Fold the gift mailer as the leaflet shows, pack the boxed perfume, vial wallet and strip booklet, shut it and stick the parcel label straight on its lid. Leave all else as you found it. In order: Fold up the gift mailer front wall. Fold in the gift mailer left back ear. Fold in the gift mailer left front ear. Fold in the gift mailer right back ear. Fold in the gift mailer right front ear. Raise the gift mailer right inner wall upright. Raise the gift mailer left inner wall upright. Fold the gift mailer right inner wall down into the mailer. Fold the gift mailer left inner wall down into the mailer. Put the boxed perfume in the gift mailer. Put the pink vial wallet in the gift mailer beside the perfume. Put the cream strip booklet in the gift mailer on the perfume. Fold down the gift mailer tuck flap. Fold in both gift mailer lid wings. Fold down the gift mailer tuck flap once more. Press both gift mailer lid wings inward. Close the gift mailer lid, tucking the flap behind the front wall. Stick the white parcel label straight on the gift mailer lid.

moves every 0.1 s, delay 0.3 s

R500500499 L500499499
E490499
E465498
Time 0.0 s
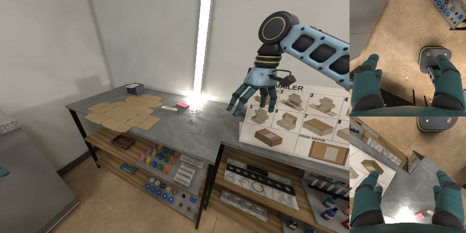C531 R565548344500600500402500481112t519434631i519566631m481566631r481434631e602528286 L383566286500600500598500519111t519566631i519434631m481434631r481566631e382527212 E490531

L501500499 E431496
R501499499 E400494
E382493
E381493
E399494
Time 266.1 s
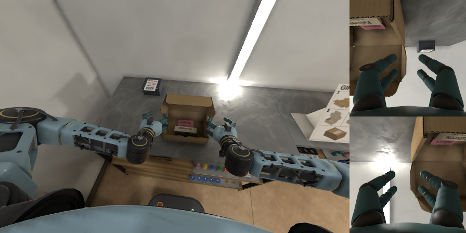C553 R549614328504546589400501504049t519468631i519533631m481532631r481468631e618575256 L481615334514546588401498517042t519529631i519470631m481471631r481529631e400569292 E507553

R493495529500498500500 L510493525500502500500
R493494532500497499500 L511494529500503501500
R494493532500496499500 L511493530500503501500
R494492530 L510493528500503500500
R496493521500497500500 L508494520500503500500
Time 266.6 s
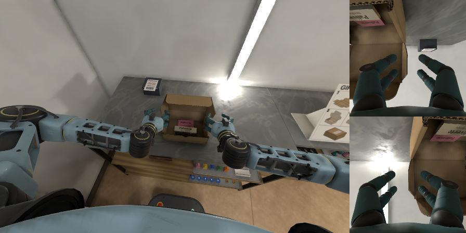C553 R547613336503546589400502502049t519468631i519533631m481532631r481468631e616575260 L484613342516546587402498519042t519529631i519470631m481471631r481529631e401568293 E507553

R498495512
hold
hold
hold
hold
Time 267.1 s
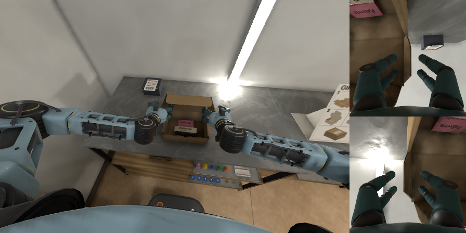C553 R546611343500546589400502499049t519468631i519533631m481532631r481468631e614575263 L486612348518546587402498521042t519529631i519470631m481471631r481529631e403566295 E507553

Rt500505500i500495500m500495500r500505500 Lt500494500i500506500m500505500r500495500
hold
Rt500505500r500505500 Lt500494500m500505500r500495500
Rt500505500i500495500m500495500r500505500 Lt500494500i500506500m500505500r500495500
Rt500505500i500495500m500495500r500505500 Lt500494500i500506500m500505500r500495500
Rt500505500m500495500r500505500 Lt500494500i500506500m500505500r500495500
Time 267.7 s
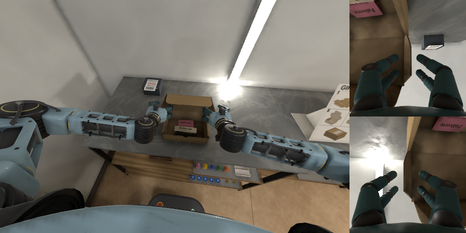C553 R546611343500546589400502499040t519472631i519529631m481528631r481472631e614574263 L486612349518546587402498522032t519524631i519475631m481475631r481525631e403566295 E507553

Rt500505500i500496500m500495500r500505500 Lt500494500i500506500m500505500r500495500
Rt500505500i500496500m500495500r500505500 Lt500494500i500506500m500505500r500495500
Rt500505500i500496500m500495500r500505500 Lt500494500i500506500m500505500r500495500
Rt500505500i500496500m500495500r500505500 Lt500494500i500506500m500505500r500495500
Rt500505500i500496500m500496500r500505500 Lt500494500i500506500m500505500r500495500
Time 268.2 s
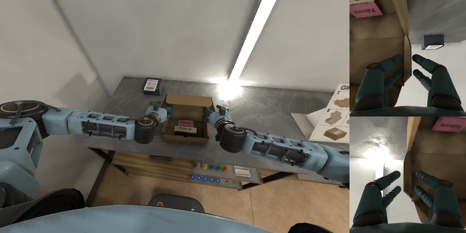C553 R546611343500546589400502499026t519480631i519522631m481520631r481479631e614574263 L486612349518546587402498521013t519514631i519484631m481482631r481517631e403566295 E507553

Rt500505500i500496500m500496500r500505500 Lt500498500i500506500m500505500r500495500
Rt500505500i500496500m500496500r500505500 Lt500500499i500506500m500505500r500495500
Rt500505500i500496500m500496500r500505500 Li500506500m500501500r500495500
Rt500505500i500496500m500496500r500505500 Lr500495500
Ri500496500m500496500r500505500 Li500501499r500495500
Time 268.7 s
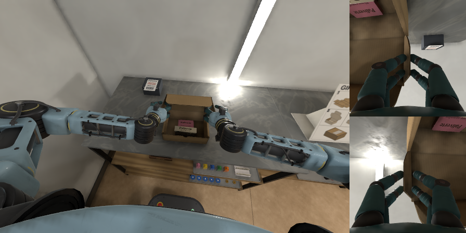C553 R546611343500546589400502499014t519487631i519517631m481515631r481486631e615574263 L486612349518546587402498522002t519510632i519492632m481488631r481511631e403566295 E507553

Rt500500499i500501500m500501500r500505500 Li500503498m500503499r500499499
Rt500499499r500505500 Lt500490495i500515492m500515493r500488493
Rt500502499i500501500m500499499r500503500 Lt500482491i500527484m500527486r500477486
Rt500511496i500487495m500486494r500511494 Lt500477487i500533477m500532479r500471479
Rt500518491i500474487m500473486r500522486 Li500531478r500472481
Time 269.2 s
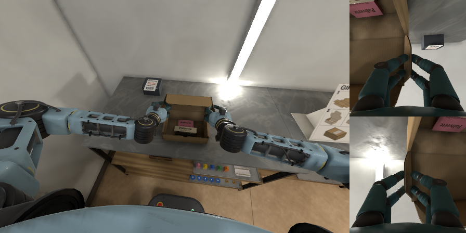C553 R546611343500546589400502499009t519489631i519515631m481513631r481493631e614574263 L486612349518546587402498522000t519510631i519495631m481490631r481506630e403566295 E507553

Rt500522487i500468481m500466479r500528479 Lm500529481r500472480
Rt500520488i500475484m500466478r500525481
Rt500519489r500525482
Ri500476485m500467479
hold
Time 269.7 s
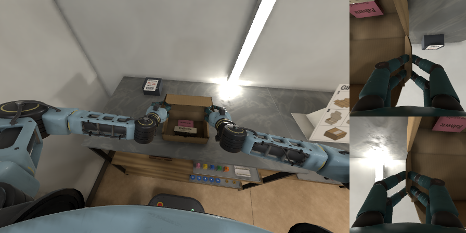C553 R545611343500546589400502499000t519494629i519507628m481511630r481498628e614574263 L486612349518546587402498522000t518509630i519497630m481492630r481505629e403566295 E507553

hold
R497500498501503501500 L503500498501496499500
R494501498501506501500e491505511 L506500496501493499500
R491501497502509502500 L509501494502490498500
R489501497503510502500 L511500493503489497500e526511513
R488502497505510502500 L511502493504489497500
R488503496506509501500 L511502493506490497500
R491502497505507501500 L509502494
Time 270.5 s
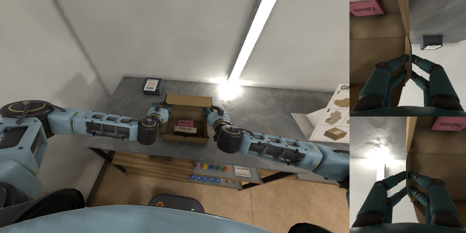C553 R544611343505545589400501505000t519494629i519507628m481510630r481497629e611577267 L487612348513545588401499515000t518509630i519496630m481492630r481505630e407569298 E507553

Ri500475484m500471481
R496500498 Lm500526483
hold
hold
hold
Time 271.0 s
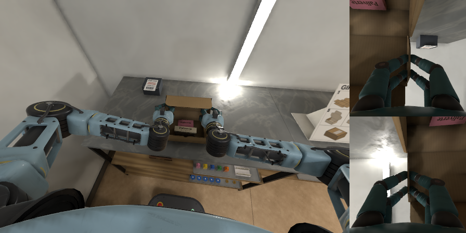C553 R541612342513540591401498515000t519495629i519507628m481508630r481495629e606581269 L490612346504540591400502504000t519509630i519496631m481494629r481507630e414572300 E507553

R498501497502499499500 L503500497502501501500
R498502495503499499500 L505501496504501500500
R498504492507499499500 L505504493507501500500
R497506490510499499500 L504506491510501500500
R497509488513499498500 L503510489514501500500
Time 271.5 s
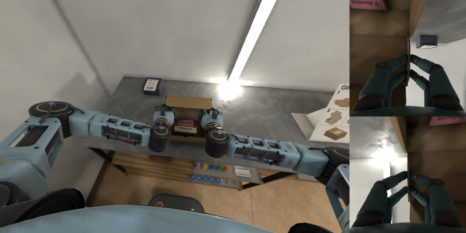C553 R541613342514538591401498516000t519495629i519508628m481508630r481495629e606581269 L490613346504539592400502504000t519508630i519496631m481495629r481507630e414573300 E507553

R497511487516499498500 L502512487516501499500
R497514487517499497500 L501514486518501499500t500480489i500532477m500524484r500469479
R497515487518499497500t500517490i500474483 L501515486518501499500
R497516487519499497500 L501516486519501499500
R497516487519499498500e488516498 L501516487519501499500
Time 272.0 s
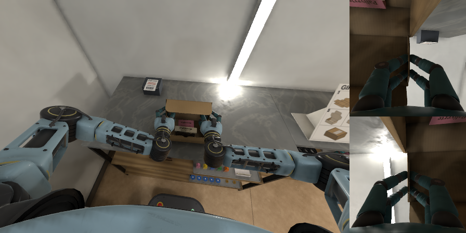C553 R541616338514523596401497515000t519495629i519508629m481508630r481495629e605586267 L491616343504523597400503504000t519508630i519496631m481495629r481508630e417578299 E507553

R497517488519499498500 L501516488519501499500e512526489
R497517489518499498500 L501516489518501499500e510527486
R497512492513499498500 L501512491513501500500
L501507494508501500500
R498503497
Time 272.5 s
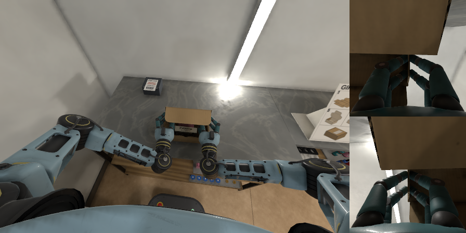C553 R541622334515496599401496514000t519495629i519508629m481508630r481495629e601592265 L490622339504496600400504505000t519508630i519496631m481495629r481508630e421587296 E507553

L502501498
hold
hold
Rt500513494i500479488m500478487r500522487
Rt500504498i500493496m500492496r500508496
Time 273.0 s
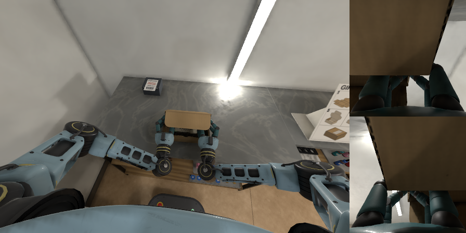C553 R541623333514491599401496514000t519495629i519508629m481507630r481495629e600593265 L490623338505492600400505505000t519508630i519496631m481495629r481508630e423590294 E507553

Rt500499500i500501500m500501500r500499500
Rt500497500i500503500m500503500r500497500
Rt500495500i500505500m500505500r500496500 Li500532476m500523485r500468478
Rt500481500i500519501m500518500r500481500
Rt500467500i500529502m500527501r500466499
Rt500466499i500523502m500524501r500464498 Lr500467476
Rt500481500r500482500
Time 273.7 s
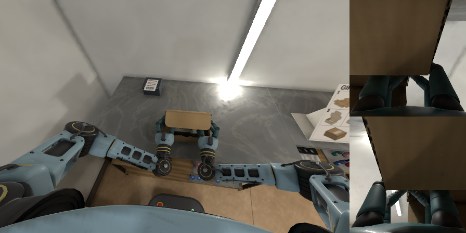C553 R540623333514491599401496514012t519486630i519515629m481514630r481487630e600593265 L491623338505492600400504505000t519508630i519496631m481495629r481507630e423590294 E507553

Rt500497500r500497500
R500500497t500505501r500504501
R499501484
R500502470i500501500
R505502461499499499500
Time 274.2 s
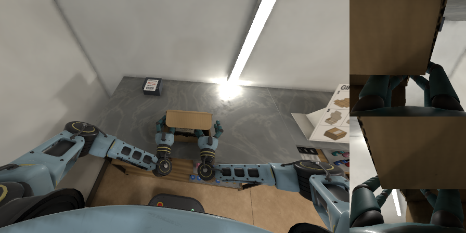C553 R540623333514491599401496514063t519458630i519537631m481537631r481459630e599593265 L491623338505492600400504506000t519508630i519496631m481494630r481507630e423590294 E507553

R514500460498498498500
R526498468496496496500
R535496478494494495500
R538493490491492493500e542460478
R536490498489490491500
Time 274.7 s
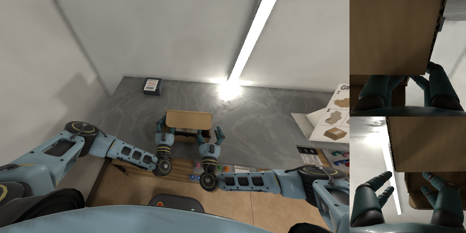C553 R542624322512493599401498512060t519462631i519538631m481537631r481461631e605593260 L491623338505492600400504506000t519508630i519496631m481494630r481507630e423590294 E507553

R530488504487488489500
R523488506486487489500
R517487508485487489500
R512487509485487489500
R508486510485487488500
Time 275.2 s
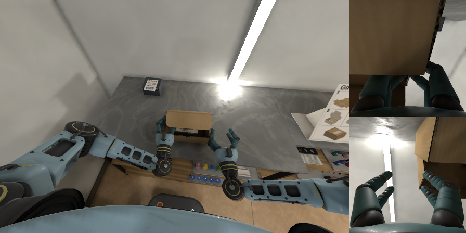C553 R555621320500506600400510499060t519462631i519538631m481537631r481462631e620577250 L491624338505492599400504506000t519508630i519496631m481494630r481507630e423590294 E507553

R506486511485487488500
R504486512485486488500
R503486512485486489500
R502485512484486489500
R501485512485486489500
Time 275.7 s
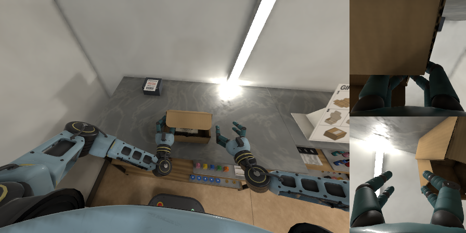C553 R559617324485529594406524477060t519462631i519538631m481538631r481462631e627563241 L491624338505492599400504506000t519508630i519496631m481494630r481507630e423590295 E507553

R499484511485486489500
R497485510485486489500
R495485510485486489500
R494485509485486489500
R493485508484486489500
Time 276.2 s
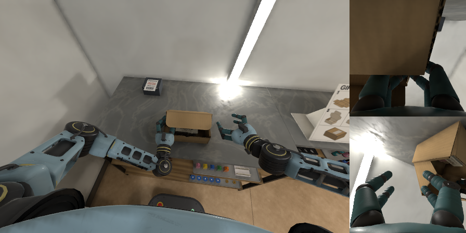C553 R560613328475549584415531457060t519462631i519538631m481538631r481462631e628556238 L491624338505492600400504506000t519508630i519496631m481494630r481507630e423590295 E507553

R492485507484486489500
R490485506484486488500
R489485505484486488500
R488486504484486488500
R487486504484486489500e487478534
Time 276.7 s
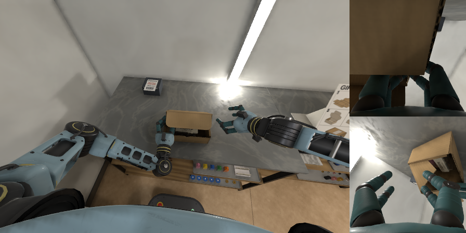C553 R558608332471568567429532437060t519462631i519538631m481538631r481462631e627551245 L491624338505492600400504506000t519508630i519496631m481494630r481507630e423590294 E507553

R486486503484486489500
R484486502484486488500
R482486500484487488500
R480486499485487488500
R478486499485487489500 Li500533475m500523486
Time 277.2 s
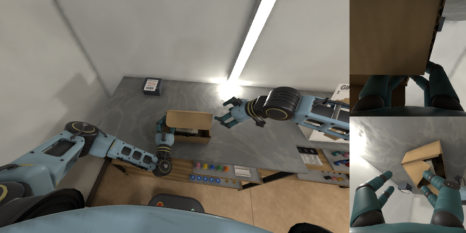C553 R553603333472584546447526419060t519462631i519538631m481538631r481462631e622543257 L491623338505492600400504506000t519508630i519496631m481494630r481507630e422590294 E507553

R476488499485486489500
R473489499485486489500
R469491499485486488500
R464494500485487488500e454486541
R460497500486488489500
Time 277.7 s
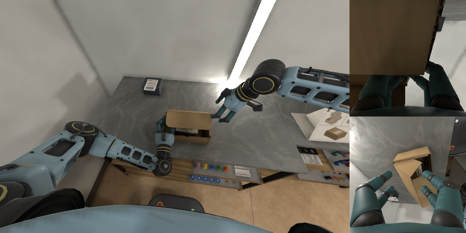C553 R546598333480595523466515407060t519462631i519538631m481538631r481462631e612536271 L491623338505492600400504506000t519508630i519496631m481494630r481507630e422590294 E507553

R457501501488490491500
R455505502490491493500
R453510502492493494500
R453515502494494495500e449507525
R456521502496496496500
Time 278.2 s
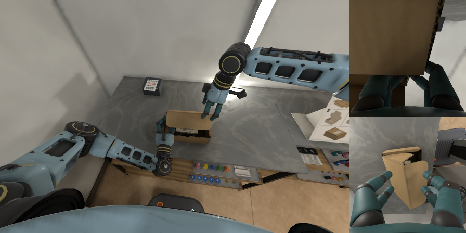C553 R532597333493600502483501401060t519462631i519538631m481538631r481462631e594533286 L491624338505492600400504506000t519508630i519496631m481494630r481507630e423590294 E507553

R462524501497497497500
R474519501
R486512500
hold
hold
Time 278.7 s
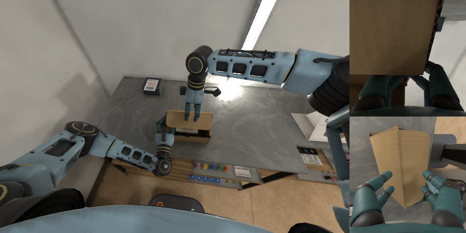C553 R515605334500600493490493401060t519462631i519538631m481538631r481462631e577537294 L491624338505492600400504506000t519508630i519496631m481494630r481507630e423590294 E507553

hold
hold
hold
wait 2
R501499499
hold
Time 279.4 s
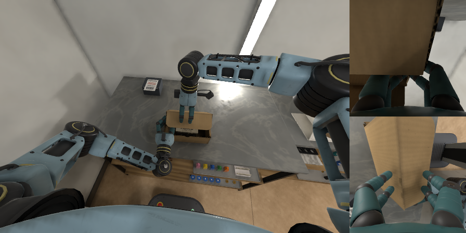C553 R513606334499600493490493401060t519462631i519538631m481538631r481462631e575537294 L491624338506492599400504506000t519508630i519496631m481494630r481507630e423590294 E507553

hold
R501503499500499500500
R502506500
R503508500
R503508500500499500500
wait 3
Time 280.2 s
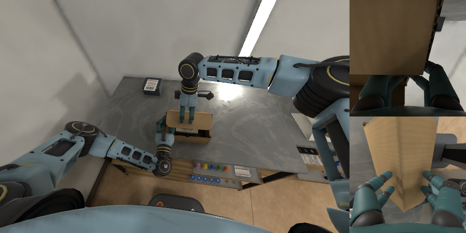C553 R514608334500600493491493401060t519462631i519538631m481538631r481462631e576539294 L491624338506492599400504506000t519508630i519496631m481494630r481507630e423590294 E507553

R501500499
Li500533474
Lt500481489
Lt500485493i500527482m500518490r500474483
Lt500495498i500510495m500506497r500490495
Lt500501500i500499500m500499500r500501500
Lt500503500i500497500m500497500r500503500
Lt500505500i500495500m500495500r500505500
Lt500513500i500482499m500486500r500514500
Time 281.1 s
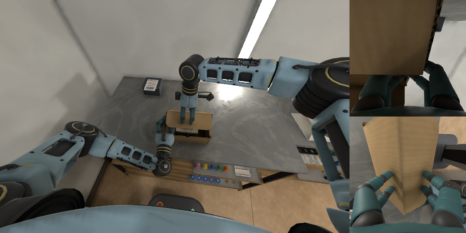C553 R514609334500600493492493401060t519462631i519538631m481538631r481462631e576539294 L491624338505492600400504506000t519510630i519495631m481492630r481508630e423590294 E507553

Lt500513501i500484500m500487501
Lt500507501i500488500r500509501
Li500496500
hold
Lt500499500
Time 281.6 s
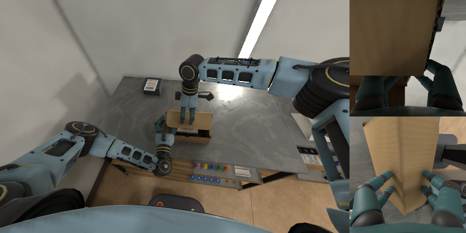C553 R514609334500600493492493401060t519462631i519538631m481538631r481462631e576539294 L491624338505492600400504506028t519523631i519479631m481480631r481521631e423590294 E507553

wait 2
L498499485e493509490
L494500472e486516481
L486500463498501502500e475518473
L477499465496503504500e464511471
L468497476493504506500
L462495488491506508500
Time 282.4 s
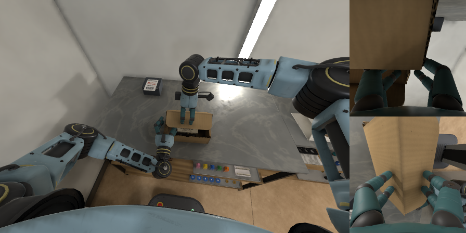C553 R514609334499600493492493401060t519462631i519538631m481538631r481462631e576539294 L490624333505492600400503506027t519522631i519478631m481478631r481522631e419593290 E507553

L462495500488507511500
L467496507486508512500
L473496511485509513500
L479496512484509513500
L483496512484509513500
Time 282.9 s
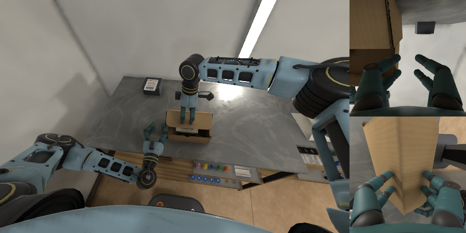C553 R514608334500600493492493401060t519462631i519538631m481538631r481462631e576539294 L478623327512505599401495513027t519522631i519478631m481478631r481522631e401586283 E507553

L486496513484509513500
L488496513483510513500
L490496513483510513500
L491497513483510513500
L492498513483509513500
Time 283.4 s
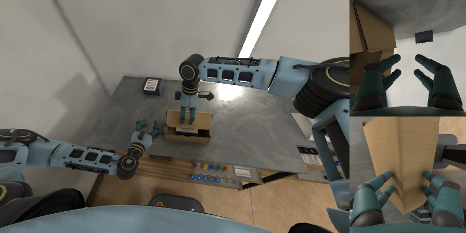C553 R514608334500600493492493401060t519462631i519538631m481538631r481462631e576539294 L470622332521529593405482527027t519522631i519478631m481478631r481522631e389572278 E507553

L494497514484510513500
L495497514484510513500
L496498516484511513500
L498499518484512513500e503479511
Re499498500 L500500522485513512500
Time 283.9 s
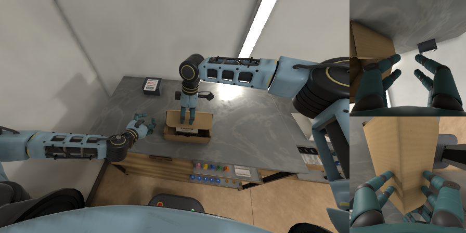C553 R514608334500600493492493401060t519462631i519538631m481538631r481462631e576539294 L466622337525555580415473545027t519522631i519478631m481478631r481522631e385563276 E507553

L501500524486514512500
L503502527487515511500
L504504529488516511500
Rm500501500 L508505533489518509500
L511507537491520508500
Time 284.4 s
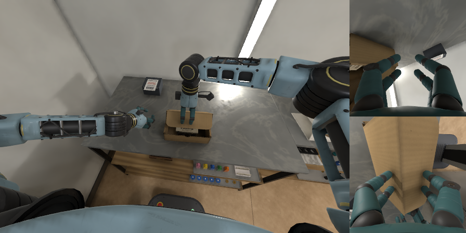C553 R514609334500600493492493401060t519462631i519538631m481538631r481462631e576538294 L466623345527572564427471562027t519522631i519478631m481478631r481522631e387555281 E507553

L515508540494521505500
L517509541496521503500
L519510541498521502500
L521511540499521501500
L524512538500520500500
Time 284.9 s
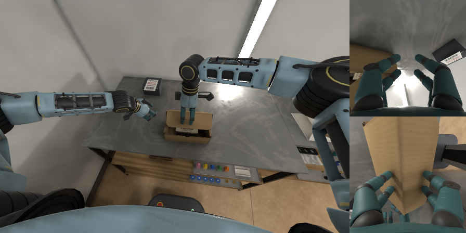C553 R514609334500600493492493401060t519462631i519538631m481538631r481462631e576538294 L469627358532582547449474582027t519522631i519478631m481478631r481522631e396551292 E507553

L527513536500519500500
L531513533500518500500
L534513529500517500500
L539512523500514499500
L542512516500512499500
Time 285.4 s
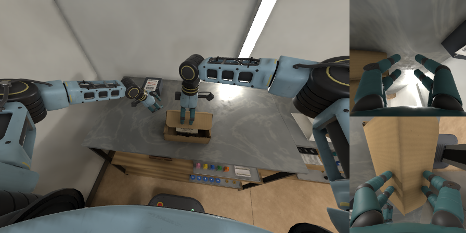C553 R514609334500600493492493401060t519462631i519538631m481538631r481462631e576538294 L479632375543584533475475594027t519522631i519478631m481478631r481522631e410556301 E507553

L544512509500508500500
L545512503500506500500
L546511500500504500500
L547510498500503500500
L548509495500502500500e547509502
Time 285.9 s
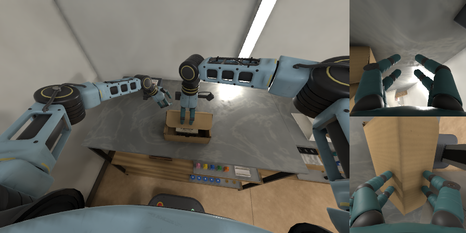C553 R514609334500600493492493401060t519462631i519538631m481538631r481462631e576538294 L493636382548584526490476596027t519522631i519478631m481478631r481522631e428565307 E507553

L548509492500502500500
L546509486
L542508481
L530505483501501501500
hold
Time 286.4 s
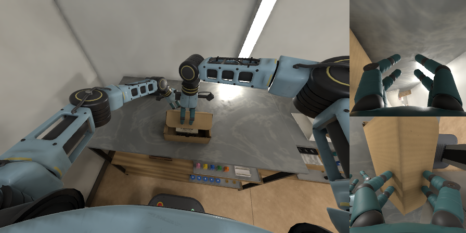C553 R514609334500600493492493401060t519462631i519538631m481538631r481462631e576538294 L512640381549584523494476597027t519522631i519478631m481478631r481522631e445568308 E507553

hold
L501500497500500500500
hold
hold
L500499498
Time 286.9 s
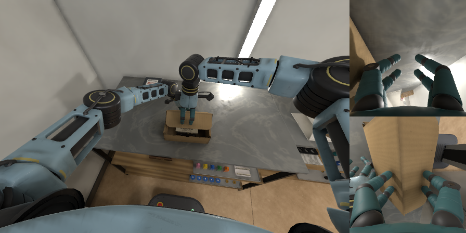C553 R514609334500600493492493401060t519462631i519538631m481538631r481462631e576538294 L520642377549584524495476597027t519522631i519478631m481478631r481522631e448569307 E507553

hold
L500498497
hold
hold
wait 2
R500502499503500500500
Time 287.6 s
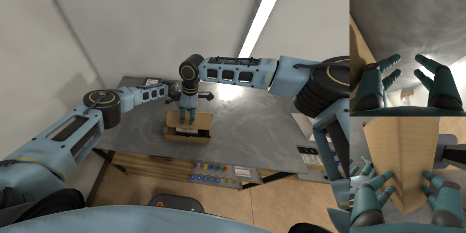C553 R514609334500600493492493401060t519462631i519538631m481538631r481462631e576538294 L520642377549584524495476597027t519522631i519478631m481478631r481522631e448569307 E507553

R500505498506500500500 L499499497
R501507498509500499500
R500508498510500499500
R501509499511500499500 L500499497
R500510500511500499500m500499500
R500511500510500500500
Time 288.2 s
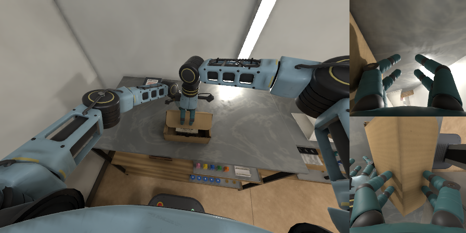C553 R514610334500600499492499400060t519462631i519538631m481538631r481462631e577537293 L520642377549584524495476597027t519522631i519478631m481478631r481522631e447569308 E507553

R500511500509500500500e501498499
R501512501508500500500
R500511501507500499500
R500512501506500499500
R500512501506500499500
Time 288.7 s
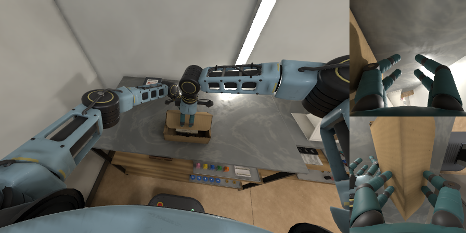C553 R514614334501599512491512401061t519462631i519538631m481538631r481462631e578536293 L520641376549584523495476597027t519522631i519478631m481478631r481522631e447569308 E507553

hold
Rt500501500
Rt499501500
Rt499501501r500501500
hold
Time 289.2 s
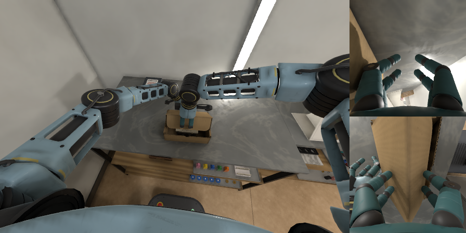C553 R514618335502598520492520402061t519462631i519539631m481538631r481462631e578537293 L520641376549584523495476597027t519522631i519478631m481478631r481522631e447568308 E507553

Rt500501501
R500501499i500499499
R500504498503500500500
R500507497506500500500r500501501 Lm500499501
R500510496508500499500i500498500
R500511495509500499500m500498500
R500511494509500499500t501501499
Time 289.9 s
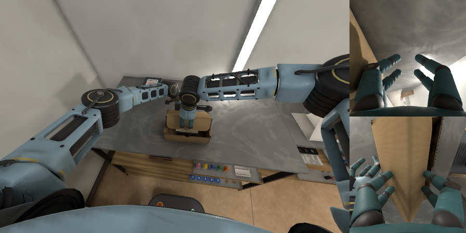C553 R514618335502598522492522403061t518462632i519539630m481539631r481462631e578536293 L520641377549584523495476597027t519522631i519478631m481478631r481522631e447568308 E507553

R500510494510500499500
R500510495510500499500i500498501r500501500 Lm500500499
R500510495510500499500e495498501
R500510496509500499500 Lm500501499
R500509496509500500500
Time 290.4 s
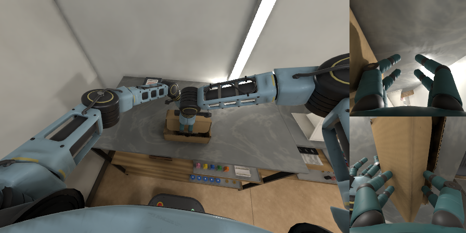C553 R514622334503594533492534406060t519462631i519538631m481538631r481462632e577536293 L520641377549584523495476597027t519522631i519478631m481477632r481522631e447568308 E507553

Ri500498500r500501499
R500504498504500500500
Rr500502499
Rm500498501
Rt499501501r500502500
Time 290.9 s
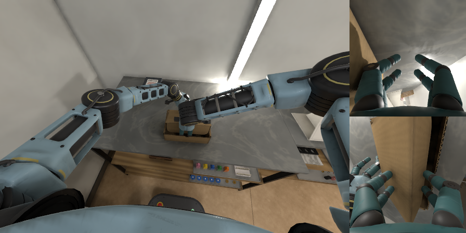C553 R514625333503590544492544411060t519462631i519538631m481538631r481461631e576536294 L520641377549584524495476597027t519522631i519478631m481478631r481522631e447568308 E507553

hold
Rm500498500
R500500500496500500500
R500500499492500501500
R500500499489500501500
R501501498487500501500t500502500
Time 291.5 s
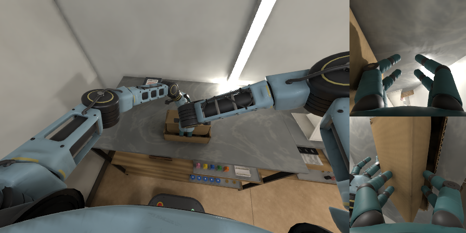C553 R514625333503589545493545411060t518462632i519538631m481538632r481462631e576536294 L520641377549584524495476597027t519522631i519478631m481478631r481522631e447568308 E507553

R500501499487500501500t500502499m500498499
R500501499486500502500
R500501499486500502500t500502499
R500501499486500502500r500502501
R500502499486500501500
